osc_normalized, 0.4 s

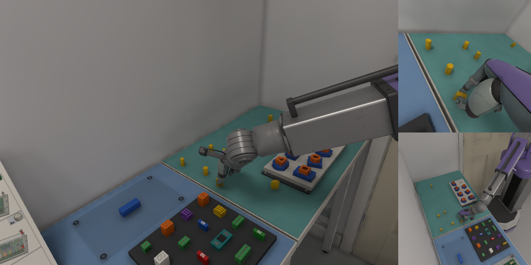R 684 230 770, 21 15 -97, 56 -83 0, 0, tips 15 38 122, 17 57 121, 6 33 79, -8 29 70, -17 30 61. Base. Camera 280 704 1272, 63 -62 -47, -72 -69 -6

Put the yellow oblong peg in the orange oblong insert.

[0.010, -0.003, 0.120, 0.000, 0.000, 0.000, 1.00, 0.000, 0.000, 0.000, 0.000, 0.000, 0.000, 0.006, -0.007, -0.028, 0.001, -0.003, -0.021, -0.004, 0.004, -0.015, 0.000, 0.000, 0.000]
